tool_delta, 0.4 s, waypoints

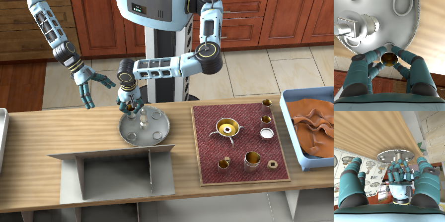R -262 1414 1216, 59 71 -40, 56 0 83, 112, tips 19 -66 131, 19 66 131, -19 66 131, -19 -66 131. L -142 1462 1185, 1 100 0, -95 1 -30, 9, tips 19 12 130, 19 -14 130, -19 -15 130, -19 14 130. Base. Camera 1525, 0 78 63, 100 0 0

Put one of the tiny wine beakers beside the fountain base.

R500500500500500500500t500500500i500500500m500500500r500500500 L501499501500500500491t499492497i501512495m502515493r502488495 B500500500
